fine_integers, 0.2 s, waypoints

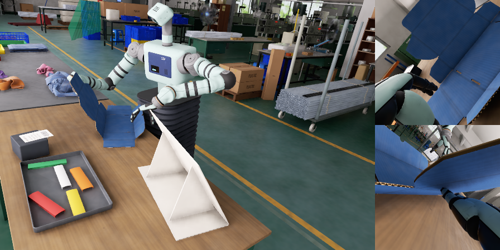R 494 -207 843, 9 26 -96, 29 92 27, 25, tips 47 87 63, 22 121 81, 4 129 85. L 464 222 902, 9 -10 -99, -67 73 -14, 81, tips 13 11 103, 18 -89 104, 4 -90 106. Base. Camera 1376 1109 1462, -76 -51 -40, -59 80 10
49387,-20654,84298,4635,30276,4223,2482,4653,8739,6253,2218,12099,8088,370,12865,8543,46434,22220,90186,-11117,28772,-2040,8060,1312,1072,10315,1783,-8871,10438,381,-8991,10552,0,0,0

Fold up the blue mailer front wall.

49188,-20087,84041,4126,30482,3948,2470,4685,8763,6259,2226,12101,8084,387,12825,8588,46445,22249,90194,-11118,28770,-2040,8002,1315,1034,10337,1782,-8892,10436,385,-8946,10548,11,-10,2
